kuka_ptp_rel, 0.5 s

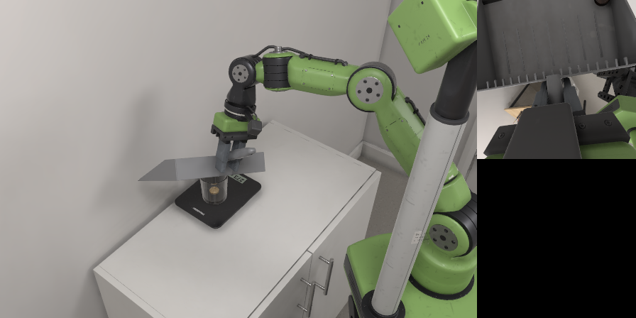R joints -36 44 35 64 7 73 30, 261 443 311, -29 24 -93, 37 -87 -34, 26. Torso joints 255. Camera -602 514 1128, 73 -8 -68, -11 -99 0

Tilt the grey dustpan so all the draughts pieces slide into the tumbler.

PTP_REL {A1 -0.10, A2 -0.01, A3 0.03, A4 0.12, A5 0.04, A6 -0.14, A7 0.09}
GRIP(0.0)
